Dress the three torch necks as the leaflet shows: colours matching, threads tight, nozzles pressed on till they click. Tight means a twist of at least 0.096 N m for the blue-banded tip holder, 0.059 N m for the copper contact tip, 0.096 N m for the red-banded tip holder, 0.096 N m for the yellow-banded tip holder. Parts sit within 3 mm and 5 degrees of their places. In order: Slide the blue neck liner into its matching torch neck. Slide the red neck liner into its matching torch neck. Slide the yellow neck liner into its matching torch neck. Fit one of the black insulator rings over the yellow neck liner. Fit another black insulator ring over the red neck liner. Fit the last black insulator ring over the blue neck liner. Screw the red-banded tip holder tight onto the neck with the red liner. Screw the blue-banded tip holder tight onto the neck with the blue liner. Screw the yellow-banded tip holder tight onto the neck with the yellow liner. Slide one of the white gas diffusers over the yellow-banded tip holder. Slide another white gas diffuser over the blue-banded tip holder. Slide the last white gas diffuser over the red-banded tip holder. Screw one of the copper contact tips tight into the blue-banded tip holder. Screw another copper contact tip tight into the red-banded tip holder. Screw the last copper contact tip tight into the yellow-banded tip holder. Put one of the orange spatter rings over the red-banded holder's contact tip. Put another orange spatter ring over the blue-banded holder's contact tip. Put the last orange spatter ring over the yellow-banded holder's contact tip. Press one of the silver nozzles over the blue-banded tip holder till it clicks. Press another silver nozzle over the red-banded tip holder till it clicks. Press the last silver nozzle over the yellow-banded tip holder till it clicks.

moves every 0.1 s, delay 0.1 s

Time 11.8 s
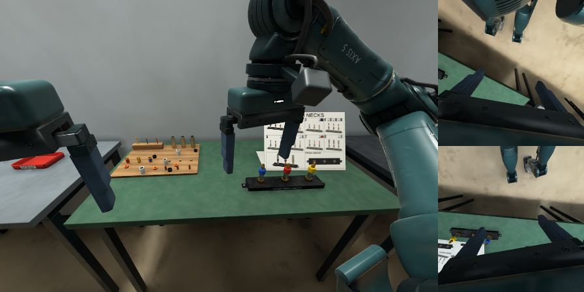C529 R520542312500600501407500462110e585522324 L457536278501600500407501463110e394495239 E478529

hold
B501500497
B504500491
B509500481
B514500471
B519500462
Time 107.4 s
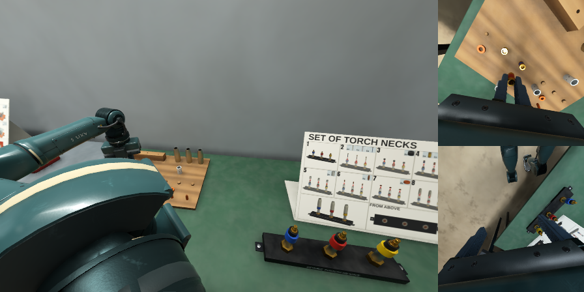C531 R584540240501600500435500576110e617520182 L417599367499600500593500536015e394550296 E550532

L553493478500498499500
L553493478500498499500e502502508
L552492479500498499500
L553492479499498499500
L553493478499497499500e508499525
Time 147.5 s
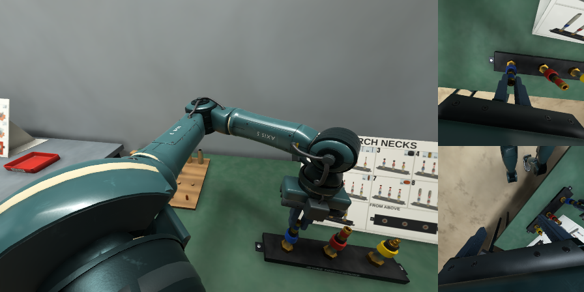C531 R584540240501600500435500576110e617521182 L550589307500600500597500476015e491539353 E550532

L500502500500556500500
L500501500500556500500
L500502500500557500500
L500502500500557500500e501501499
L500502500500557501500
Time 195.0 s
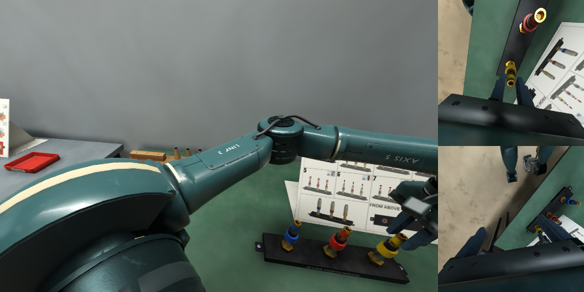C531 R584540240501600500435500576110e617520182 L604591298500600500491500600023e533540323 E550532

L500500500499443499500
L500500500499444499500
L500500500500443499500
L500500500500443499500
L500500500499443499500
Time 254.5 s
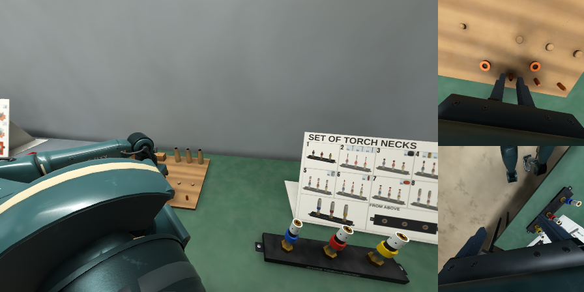C531 R584541240501600500435500576110e617521182 L441616353500600500599500487024e394550296 E550532

L500505500e500503500
Le501503501
hold
hold
hold
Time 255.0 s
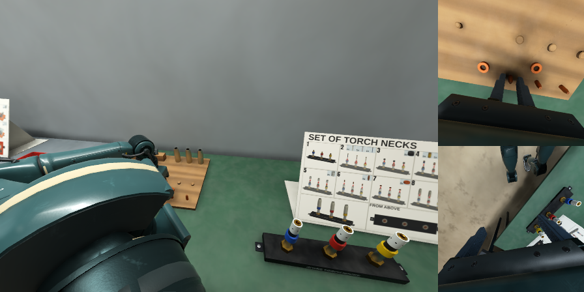C531 R584540240501600500435500576110e617521183 L441617353500600500599500487024e394550296 E550532

L500500500500500500476
hold
hold
hold
hold
hold
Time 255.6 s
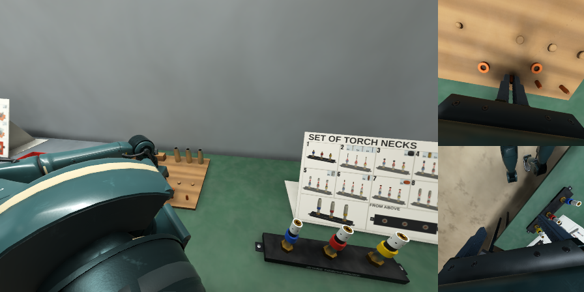C531 R584540240501600500435500576110e617521182 L441617353500600500599500487008e394550296 E550532

L500496500
L500489500
L500482500
L500478500
L500479500
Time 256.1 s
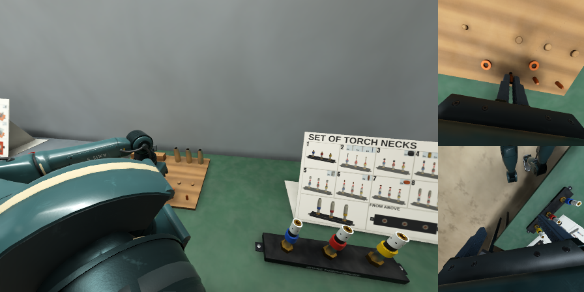C531 R584540240501600500435500576110e617521183 L441612353500600500599500487008e394550295 E550532

L500484500e499501498
L500491500
L500496500
hold
hold
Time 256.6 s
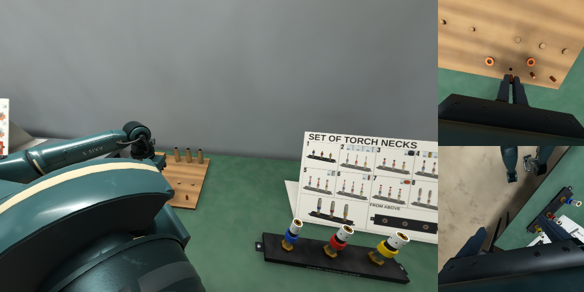C531 R584540240501600500435500576110e617521183 L441606353500600500599500487008e394549295 E550532

L511497497500497500500
L524493492500494500500
L537489487500492500500e505501519
L545487484500492500500e509502528
L550486483500492500500e512499536
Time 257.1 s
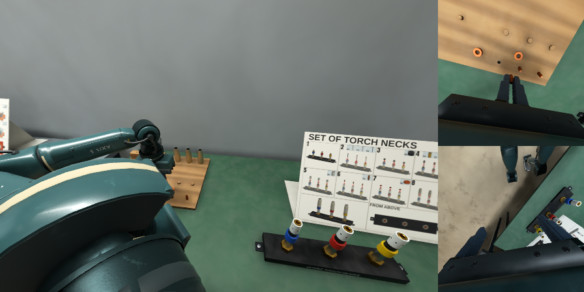C531 R584540240501600500435500576110e617521183 L455602349500600500600500497008e396549302 E550532

L551486482499493500500e518497543
L552485481499492500500e522496547
L552485481500492499500e527495548
L550486480500492500500
L551485480499492500500
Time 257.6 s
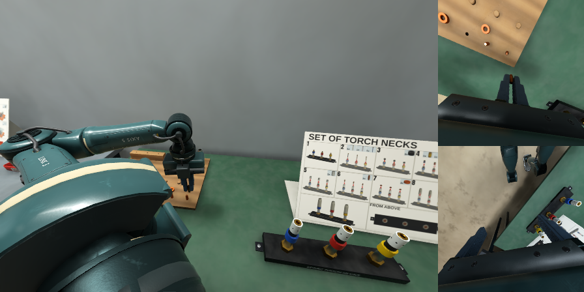C531 R584540240501600500435500576110e617521183 L480595340500600500600500509008e405547321 E550532

L550485479499492500500
L550486479500492499500
L550486479500492499500
L549485478500492500500e562484533
L550485477500492500500e565482527
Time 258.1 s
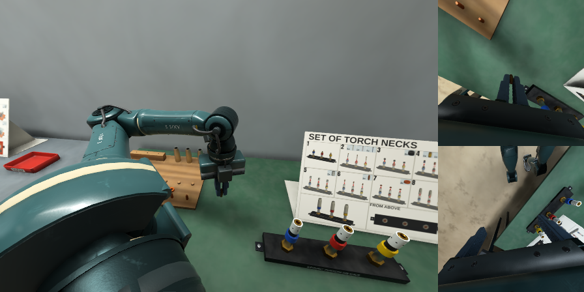C531 R584540240501600500435501576110e617521183 L507587329500600500597500523008e431543346 E550532

L550485476500492499500e565482519
L549486475499492499500e566484511
L548486475500492500500e565482505
L549486474500492500500e564485500
L548488475500492499500e559486494
